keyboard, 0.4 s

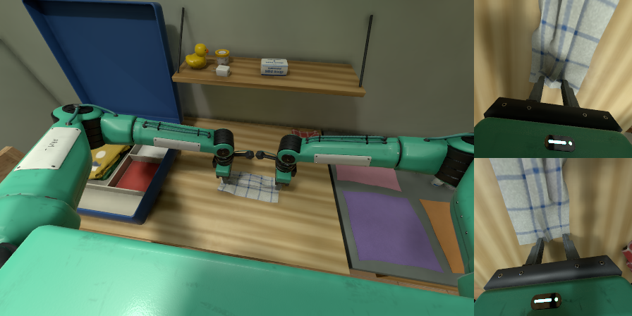R 166 617 360, 0 100 2, 16 -2 99, 39. L -43 619 389, 1 100 2, -15 2 -99, 35. Base. Head 9 52. Camera 648, 0 79 62, 100 0 0

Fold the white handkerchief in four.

R> d5 r33 s21 i8 l1 z11 L> a4 r33 s18 i8 l1 z15
